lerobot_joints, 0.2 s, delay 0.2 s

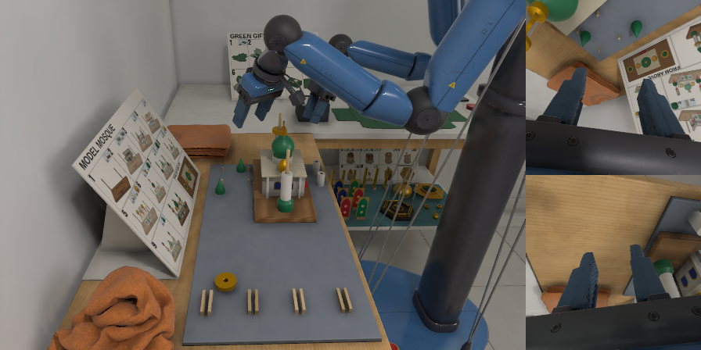R joints 9 -25 127 10 -85 -29, 348 -222 127, 32 12 -94, -34 94 0, 38. L joints -12 13 107 16 -99 -32, 547 55 235, 28 -34 -90, 77 64 0, 59. Torso joints 785. Base. Camera 556 904 574, -4 -86 -51, -100 4 2
{"right_j1.pos": 9.4, "right_j2.pos": -25.0, "right_j3.pos": 127.4, "right_j4.pos": 9.8, "right_j5.pos": -84.8, "right_j6.pos": -28.9, "right_grip.pos": 41, "left_j1.pos": -11.9, "left_j2.pos": 13.5, "left_j3.pos": 107.2, "left_j4.pos": 16.1, "left_j5.pos": -99.2, "left_j6.pos": -32.3, "left_grip.pos": 63, "t1.pos": 785.3, "forward.pos": 0.0, "left.pos": 0.0, "turn_left.pos": 0.0}

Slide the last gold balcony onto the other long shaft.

{"right_j1.pos": 9.3, "right_j2.pos": -25.1, "right_j3.pos": 127.4, "right_j4.pos": 9.7, "right_j5.pos": -84.8, "right_j6.pos": -28.8, "right_grip.pos": 41, "left_j1.pos": -4.3, "left_j2.pos": 16.8, "left_j3.pos": 102.7, "left_j4.pos": 11.5, "left_j5.pos": -97.7, "left_j6.pos": -25.0, "left_grip.pos": 63, "t1.pos": 785.3, "forward.pos": -0.1, "left.pos": 0.0, "turn_left.pos": 0.0}
